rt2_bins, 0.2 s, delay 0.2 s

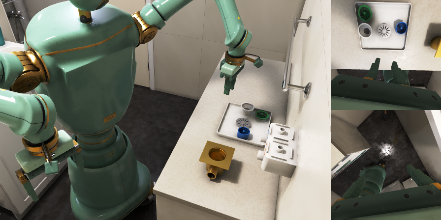R 445 -330 230, 0 0 -100, 0 -100 0, 110. L 462 362 171, -1 0 -100, 19 -98 -1, 32. Camera 927 -431 781, -56 54 -63, 70 72 -1

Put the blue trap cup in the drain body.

0 128 128 128 128 128 128 0 155 124 108 127 127 137 227
